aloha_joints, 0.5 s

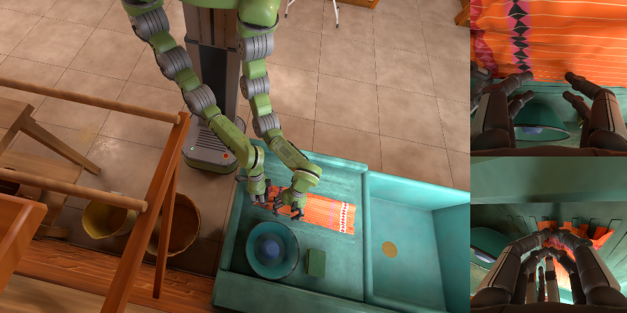R joints -50 61 -1 40 154 86 29, 552 364 29, 31 34 -89, -95 12 -28, 0, tips 19 -3 146, 18 8 148, -18 5 148, -18 -6 148. L joints 33 21 28 71 144 130 14, 581 470 24, 34 0 -94, 0 100 0, 50, tips 18 33 147, 18 -33 146, -18 -33 147, -18 33 147. Torso joints 590. Camera 790 251 938, -40 -4 -91, -21 98 6
[0.582, 0.371, 0.493, 1.241, 2.520, 2.266, 0.243, 0.39, 0.018, 0.033, 0.147, 0.018, -0.033, 0.146, -0.018, -0.033, 0.147, -0.018, 0.033, 0.147, -0.880, 1.057, -0.016, 0.697, 2.681, 1.501, 0.511, 0.00, 0.019, -0.003, 0.146, 0.018, 0.008, 0.148, -0.018, 0.005, 0.148, -0.018, -0.006, 0.148, 0.590]

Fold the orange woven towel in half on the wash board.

[0.582, 0.371, 0.493, 1.241, 2.520, 2.266, 0.243, 0.39, 0.018, 0.033, 0.146, 0.018, -0.033, 0.146, -0.018, -0.034, 0.146, -0.018, 0.033, 0.147, -0.880, 1.056, -0.016, 0.698, 2.681, 1.501, 0.511, 0.15, 0.019, -0.018, 0.147, 0.018, 0.018, 0.147, -0.018, 0.017, 0.147, -0.018, -0.017, 0.147, 0.590]
